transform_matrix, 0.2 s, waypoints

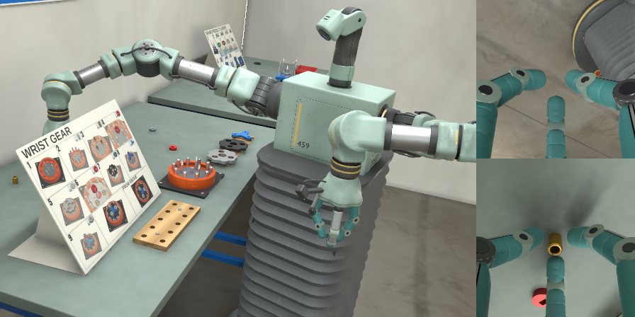R 385 -705 23, 0 0 -100, -13 99 0, 25, tips 0 -21 147, 18 10 146, -18 10 147. L 409 165 141, 0 0 -100, -16 -99 0, 21, tips 0 18 146, 16 -9 147, -16 -9 147. Base. Camera 1296 403 676, -81 -44 -39, -51 85 11
right matrix: -0.991 -0.134 -0.002 0.385 -0.134 0.991 -0.001 -0.705 0.002 0.000 -1.000 0.023; gripper: 0.025; thumb: 0.000 -0.021 0.147; index: 0.018 0.010 0.146; middle: -0.018 0.010 0.147
left matrix: 0.987 -0.158 0.000 0.409 -0.158 -0.987 0.002 0.165 0.000 -0.002 -1.000 0.141; gripper: 0.021; thumb: 0.000 0.018 0.146; index: 0.016 -0.009 0.147; middle: -0.016 -0.009 0.147
base: 0.000 0.000 0.000

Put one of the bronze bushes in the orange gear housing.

right matrix: -0.991 -0.132 0.002 0.385 -0.132 0.991 -0.003 -0.705 -0.001 -0.004 -1.000 0.024; gripper: 0.016; thumb: 0.000 -0.016 0.147; index: 0.014 0.008 0.146; middle: -0.013 0.007 0.147
left matrix: 0.987 -0.158 0.004 0.409 -0.158 -0.987 0.002 0.165 0.004 -0.002 -1.000 0.141; index: 0.016 -0.009 0.146; middle: -0.017 -0.009 0.146
